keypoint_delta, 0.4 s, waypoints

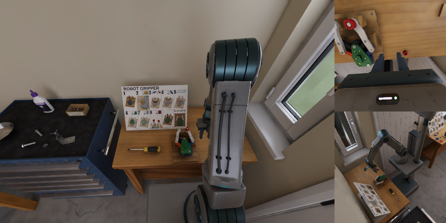R 215 656 420, 0 99 -17, 100 1 4, 35. Base. Camera 770, 0 73 68, 100 0 0

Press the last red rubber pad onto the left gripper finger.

R561540446501499498501499498 B500500500
